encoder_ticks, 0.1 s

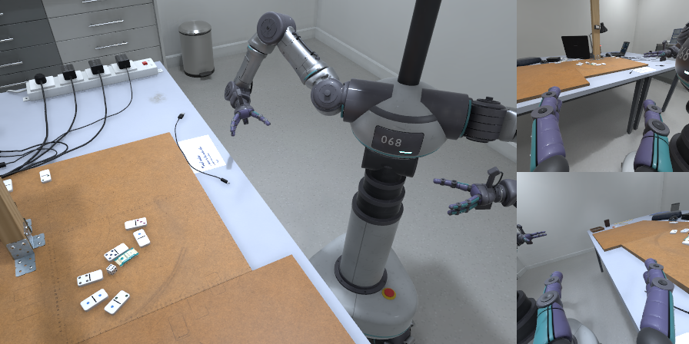R joints 39 138 66 112 34 -86 -56, 96 -377 115, 85 53 -7, 52 -85 -12, 83, tips 0 -50 96, 8 49 97, -8 49 97. L joints 112 94 52 141 -4 -26 -18, 239 114 132, 27 -96 -7, -96 -26 -9, 83, tips 0 50 96, 8 -49 97, -8 -49 97. Torso joints 172. Camera 967 -63 726, -73 -24 -64, -31 95 -1
2497,3621,2795,3323,2432,1066,1409,83,0,-50,96,8,49,97,-8,49,97,3317,3115,2640,3650,2003,1751,1843,83,0,50,96,8,-49,97,-8,-49,97,172

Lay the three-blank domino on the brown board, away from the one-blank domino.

2482,3641,2813,3331,2436,1058,1423,83,0,-50,96,8,49,97,-8,49,97,3325,3123,2668,3657,1974,1751,1903,83,0,50,96,8,-49,97,-8,-49,97,149
